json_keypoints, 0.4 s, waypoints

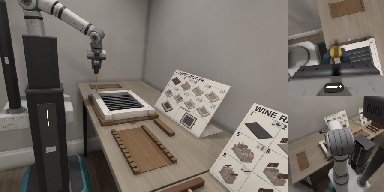R 44 -295 238, 43 -7 -90, -14 -99 1, 33. Base. Camera -1104 -59 445, 83 -45 -32, -45 -89 9
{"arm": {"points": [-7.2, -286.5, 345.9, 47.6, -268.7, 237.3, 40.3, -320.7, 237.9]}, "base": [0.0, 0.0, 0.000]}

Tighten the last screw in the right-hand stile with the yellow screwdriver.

{"arm": {"points": [-5.0, -283.4, 344.0, 47.6, -281.5, 235.7, 44.8, -301.7, 235.9]}, "base": [0.1, 0.0, 0.000]}
